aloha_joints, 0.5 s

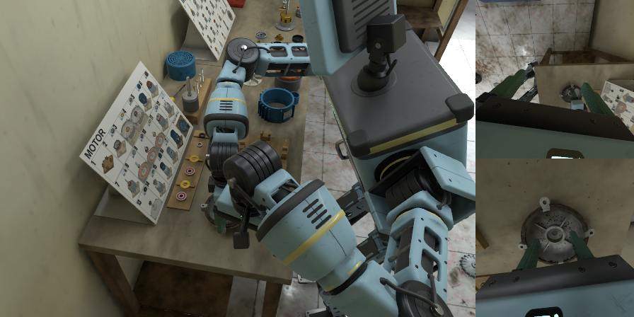R joints 123 0 -108 86 100 -73 94, 455 64 46, 0 0 -100, 19 98 0, 57. L joints 144 60 -92 110 113 -107 -66, 422 308 281, 0 0 -100, 87 -50 0, 110. Torso joints 423. Base. Camera 480 681 927, -6 -67 -74, -100 9 1
[2.519, 1.049, -1.602, 1.928, 1.965, -1.862, -1.159, 1.00, 2.155, 0.008, -1.878, 1.507, 1.747, -1.278, 1.644, 0.52, 0.423, 0.000, 0.000, 0.000]

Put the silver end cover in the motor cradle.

[2.518, 1.049, -1.602, 1.928, 1.964, -1.862, -1.159, 1.00, 2.121, -0.006, -1.917, 1.492, 1.720, -1.235, 1.646, 0.52, 0.423, 0.000, 0.000, 0.000]
